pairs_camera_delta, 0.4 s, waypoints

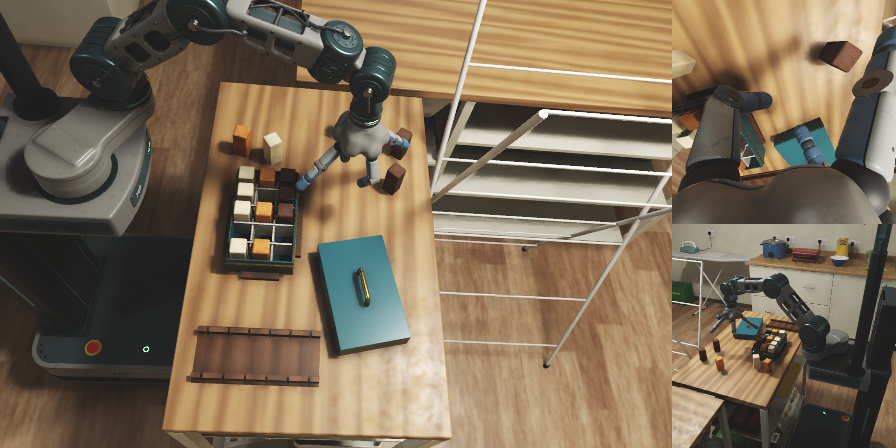R 37 -117 1083, -9 50 86, 49 78 -40, 50, tips 0 -34 158, 124 0 138, 0 34 158, -125 0 138. Base. Camera 1011, 10 -49 -87

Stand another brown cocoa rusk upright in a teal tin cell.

position x=+104 y=-26 z=+44 rotation rx=+2.4 ry=-8.5 rz=-14.3 grip=+1 thumb thumb_x=+0 thumb_y=+0 thumb_z=+0 index index_x=+0 index_y=+0 index_z=+0 middle middle_x=+0 middle_y=+0 middle_z=+0 ring ring_x=+0 ring_y=+0 ring_z=+0 | base forward=+0 left=+0 turn_left=+0.0
